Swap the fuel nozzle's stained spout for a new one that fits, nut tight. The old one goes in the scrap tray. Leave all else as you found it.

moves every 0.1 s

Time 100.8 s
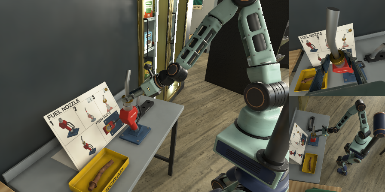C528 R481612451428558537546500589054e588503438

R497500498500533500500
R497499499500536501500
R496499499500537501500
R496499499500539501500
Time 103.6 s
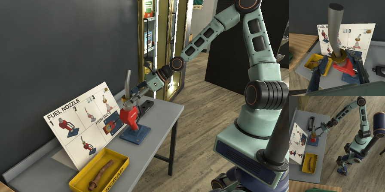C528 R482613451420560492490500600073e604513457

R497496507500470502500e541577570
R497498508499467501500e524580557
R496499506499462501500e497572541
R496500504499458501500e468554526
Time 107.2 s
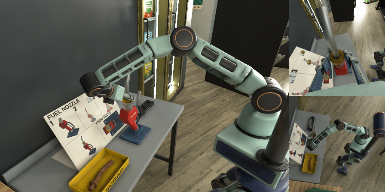C528 R478612450534558574591499458054e533539420

R499499498500500500500
hold
hold
R499499498500493501519
R500499498500485501500
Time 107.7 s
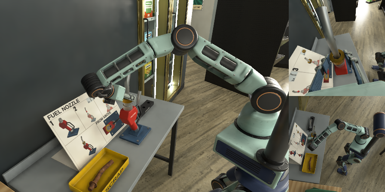C528 R478612450529558576593500464059e534538420

R501499499500473500500
R502500502500463500500
R504500502499456500500
R504500501499454500500
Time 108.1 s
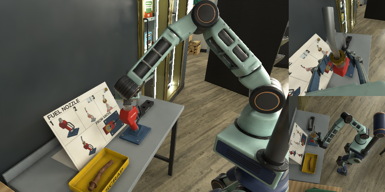C528 R479612450483558580598500521073e550520424

R503500501499452500500
R504501501499453500500
R504502500499458499500
R503502500499464499500
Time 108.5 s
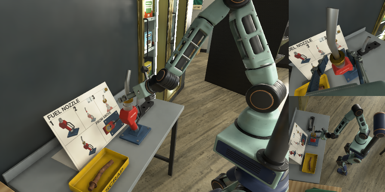C528 R480612451437558553564500577073e575503427

R501501500499469500500
R501501501499470500500
R500501501499470500500
R500501502499470500500
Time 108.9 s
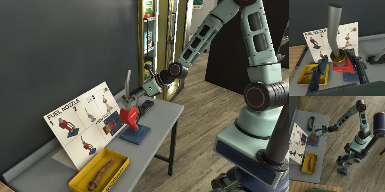C528 R481613450422559520524500597073e589502436

R498499503500469501500
R498497504500469501500
R497496506499470502500
R497496508499471502500e543578570
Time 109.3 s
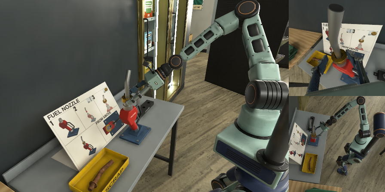C528 R482613451422560483479500598073e609520465

R497497509500468502500e524578555
R496498506499462501500e497571541
R497500504499458500500e468552525
R496500502499457501500e446541514
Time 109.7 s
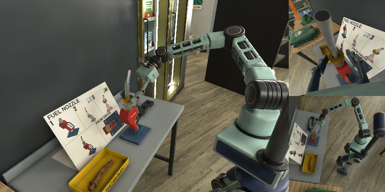C528 R481612454444559442428500570073e608548483

R496499500499459501500
R498501501499470500500
R498502500500480499467
R499500499500489499500
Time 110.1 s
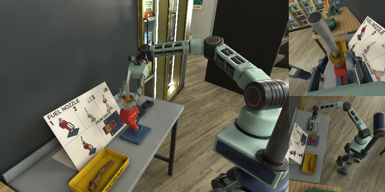C528 R480612454471558424406500535070e586560484

R498500499500496500500
R499500499500504500500
R499500499500512500500
R500500499500523500500
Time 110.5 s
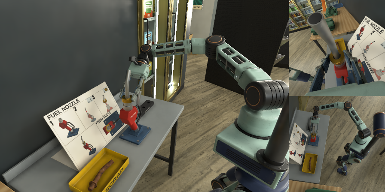C528 R481612454464558427411500545054e588558484

R500500499500533500500e558471501
R500499498500538500500
R500499497500539500500
R500499496500540500500
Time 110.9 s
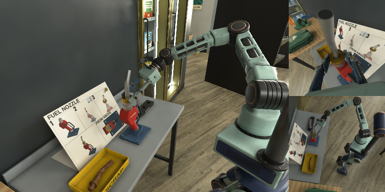C528 R481612453429558461452500588054e611542480

R499499496500539499500
R499500495499538499500
R499501495499538499500
R498501495499537499500e450448435
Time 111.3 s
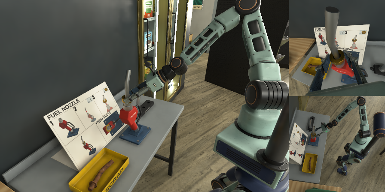C528 R481612452419558509511500599054e604515460

R498501496499533499500e449463438
R498501497499533499500e452479448
R497500497499534500500
R497500498499534500500
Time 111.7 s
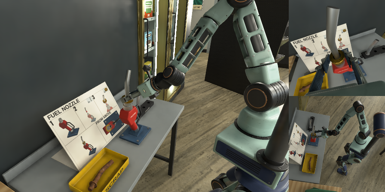C528 R481612451435558549560500580054e583504436

R496500499499537501500
R496500499500539501500
R496500499500540501500
R496500499500539501500e447537492
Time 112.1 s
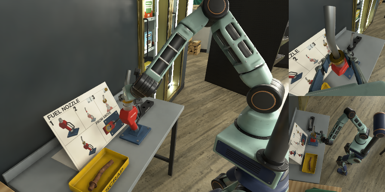C528 R480612450475559577595499531054e560514431

R496500499500538501500e451540491
R496500499501538501500e455542488
R496500499501537501500
R497500499501530501500e469534481
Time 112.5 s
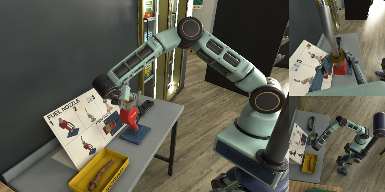C528 R478612450522559578596499474054e539533426

R497500499501522501500e479523479
R498500499501509501519
R499500498500495501500
R500500499500481501500
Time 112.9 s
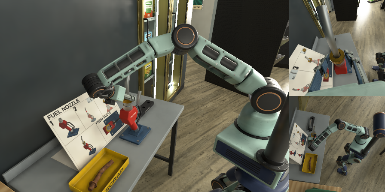C528 R478612449527558576594500467066e535538421

R502499501500469501500
R503499501500460500500
R504499501500454500500
R504500501499452500500
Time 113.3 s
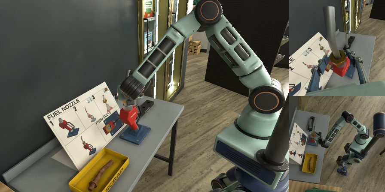C528 R479612450477557579596500528073e552518425

R504501501499453500500
R503501501499455500500
R503502500499461499500
R503502500499466499500
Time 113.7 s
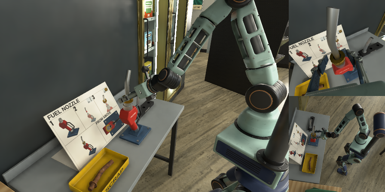C528 R480612450435558549560500580073e577503427

R501502501499470500500
R500501501499470500500
R500501502499470500500
R500500502500469500500
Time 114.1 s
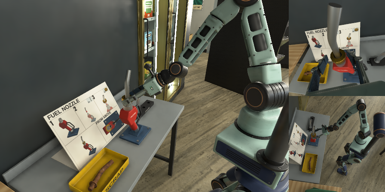C528 R481613451421559516519500598073e591503439

R499499503499470501500
R497497504499470502500
R497496507500470502500
R497496508500469502500e535579564
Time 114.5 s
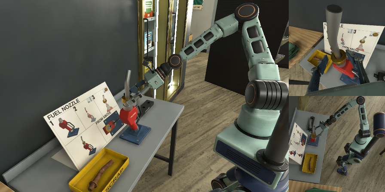C528 R482613452423560480474499597073e610524468

R497498508500464501500e512577550
R497500505499459501500e482562533
R496501503499456500500e456546519
R496499501499457500500e438540510
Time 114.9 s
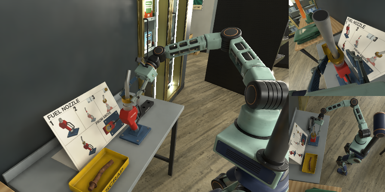C528 R481612454448559438423500564073e605550484

R497500500499464500500e438533502
R498501500499475500500
R498501499499486500500
hold
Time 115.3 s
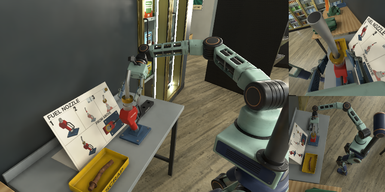C528 R480612454472558424406500535073e585560483

hold
hold
R499499500501499500467
hold
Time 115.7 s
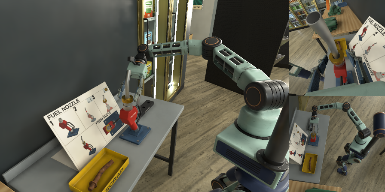C528 R480612454472558424406500534070e584560483

R500500499500504500500
R501500499500511500500
R500499500500523500500
R501499499500533500500e557471501
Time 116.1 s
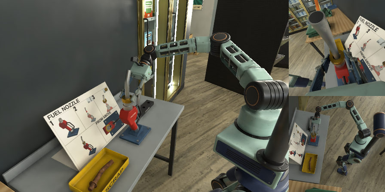C528 R481613453455559433417500556054e593555484

R501499499500538501500
R501499498500540500500
R500499497500539500500
R500499496499539500500
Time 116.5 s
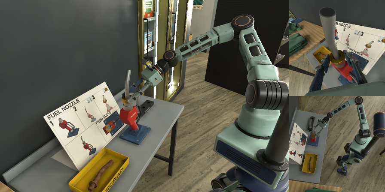C528 R481613453423558472465500594054e613536477

R500500496499539499500
R499500495499538499500
R499501495499537499500
R499501496499535499500
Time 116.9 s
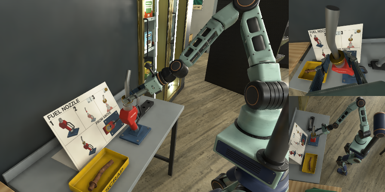C528 R481612452421558520524499597054e599510453

R498500497499533499500
R498500497499533500500
R498499498499535500500
R497499498499537501500
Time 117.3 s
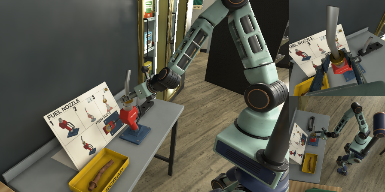C528 R480612451443559557571499571054e578505435

R497499498500539501500
R497499498500540501500
R497499499500539501500
R496499499501539501500e451539489
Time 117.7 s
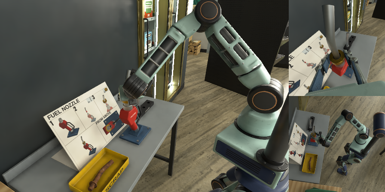C528 R479612450488559580599499516054e554518430

R496499498501538501500e455542488
R496499499501536501500
R497500498501530501500e470534481
R497500498501521501500e480522480
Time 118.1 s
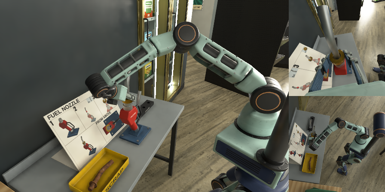C528 R478612450530559575593499464054e536536424

R498500498501509501519
R499500498501495501500
R500499500501481501500
R502499502500468501500
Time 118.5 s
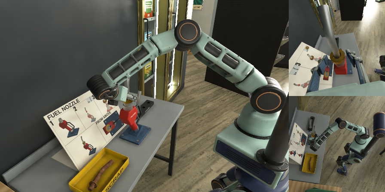C528 R478612450518558580598500478073e537534422

R503499501499460500500
R504499501500455500500
R504500501500453500500
R505501501499452500500
